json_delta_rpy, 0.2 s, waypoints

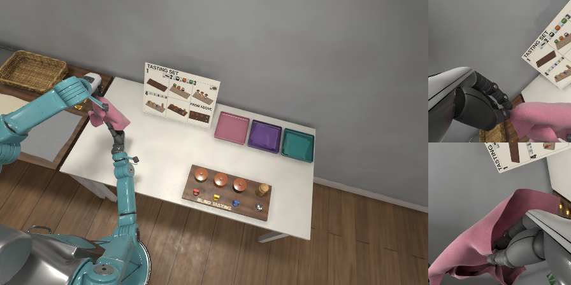R 597 22 1146, 24 43 87, 89 26 -37, 0, tips 16 41 126, 22 50 125, 8 48 126. L 620 34 1313, 8 28 -96, -98 -17 -13, 0, tips 15 -44 123, 26 -52 125, 3 -53 124. Base. Camera 171 -463 2051, 46 3 -89, 25 -96 10

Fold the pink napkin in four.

{"right": {"position": {"x": 0.1, "y": -2.7, "z": 1.5}, "rotation": {"roll": -2.4, "pitch": -1.3, "yaw": 0.3}, "grip": 0.01, "thumb": {"thumb_x": 2.2, "thumb_y": 32.1, "thumb_z": -14.1}, "index": {"index_x": -3.5, "index_y": -19.5, "index_z": -8.9}, "middle": {"middle_x": -3.2, "middle_y": -10.9, "middle_z": -6.2}}, "left": {"position": {"x": -1.0, "y": 2.3, "z": -2.1}, "rotation": {"roll": -0.9, "pitch": -0.2, "yaw": -0.2}, "thumb": {"thumb_x": 3.6, "thumb_y": -20.2, "thumb_z": -9.7}, "index": {"index_x": -6.0, "index_y": 13.6, "index_z": -6.9}, "middle": {"middle_x": 0.9, "middle_y": 6.5, "middle_z": -3.0}}}
